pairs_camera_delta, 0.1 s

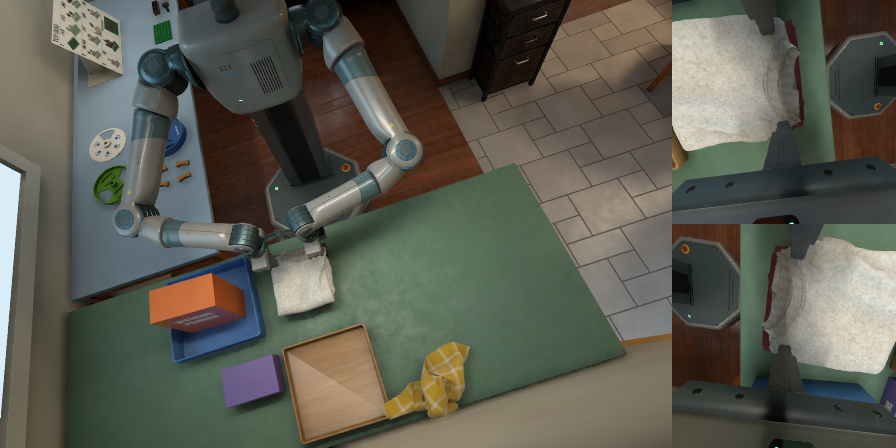R -210 135 1257, 16 37 92, 23 89 -40, 0. L -55 89 1250, 16 37 92, -23 -89 40, 0. Base. Camera 1244, -16 -37 -91

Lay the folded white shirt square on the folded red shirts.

R: position x=-2 y=+1 z=+1 rotation rx=-0.1 ry=-0.1 rz=+0.2 grip=+1 | L: position x=+2 y=+1 z=+1 rotation rx=+0.0 ry=+0.1 rz=-0.2 | base forward=+0 left=+0 turn_left=+0.0
